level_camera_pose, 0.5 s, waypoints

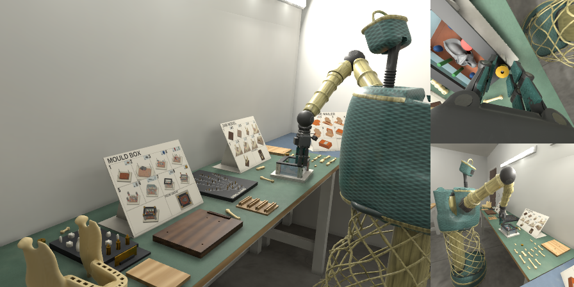R 482 519 1917, 0 100 1, 7 1 -100, 31. Base. Camera 1487, 1 22 97, 100 -4 0
R620630729500600501507501400031 B500500500

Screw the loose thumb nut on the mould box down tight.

R621630729500600501508501400000
